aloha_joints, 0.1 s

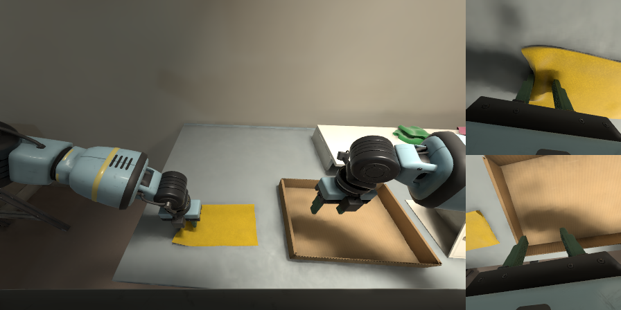R joints 109 62 -99 127 83 -82 66, 380 -268 132, 0 0 -100, 0 -100 0, 64. L joints 113 32 -126 115 -104 58 -93, 388 152 14, 0 1 -100, 0 -100 -1, 37. Torso joints 456. Base. Head 0 46. Camera 164 0 573, 70 0 -72, 0 -100 0
[1.978, 0.553, -2.196, 2.011, -1.818, 1.021, -1.629, 0.33, 1.909, 1.087, -1.731, 2.223, 1.457, -1.435, 1.148, 0.59, 0.456, 0.000, 0.000, 0.000, -0.001, 0.798]

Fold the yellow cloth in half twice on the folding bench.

[1.974, 0.546, -2.192, 2.003, -1.806, 1.019, -1.636, 0.29, 1.909, 1.085, -1.729, 2.221, 1.458, -1.436, 1.156, 0.59, 0.455, 0.000, 0.000, 0.000, -0.001, 0.798]
